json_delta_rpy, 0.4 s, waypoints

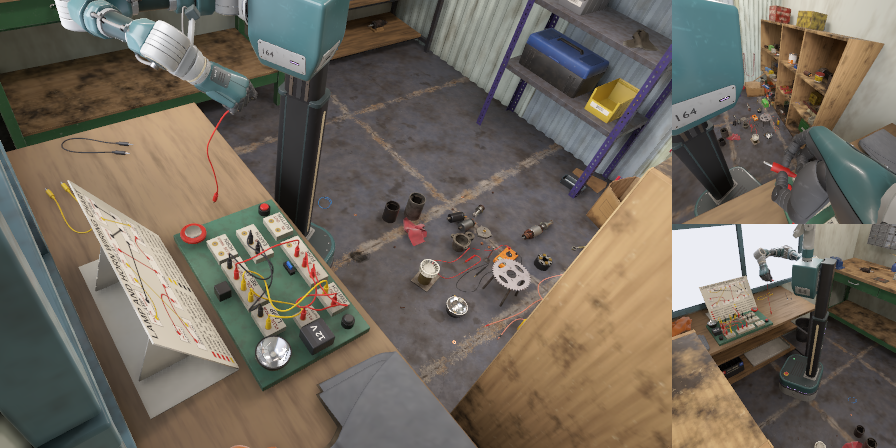R 307 14 1111, -44 -14 -89, -30 95 0, 0, tips 19 35 106, 20 56 108, 7 45 63, -10 43 56, -22 42 50. Base. Camera 1112 546 1791, -64 -19 -74, -43 89 14

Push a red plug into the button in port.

{"arm": {"position": {"x": 27.3, "y": 98.9, "z": -50.5}, "rotation": {"roll": 8.3, "pitch": -24.8, "yaw": -2.0}, "thumb": {"thumb_x": 0.9, "thumb_y": 7.9, "thumb_z": -4.0}, "index": {"index_x": 0.8, "index_y": -7.7, "index_z": -4.6}, "middle": {"middle_x": 0.0, "middle_y": -0.4, "middle_z": 0.0}, "ring": {"ring_x": -0.2, "ring_y": 0.3, "ring_z": -0.1}, "little": {"little_x": 0.4, "little_y": 0.0, "little_z": -0.1}}, "base": {"forward": 0.0, "left": 0.3, "turn_left": 0.0}}
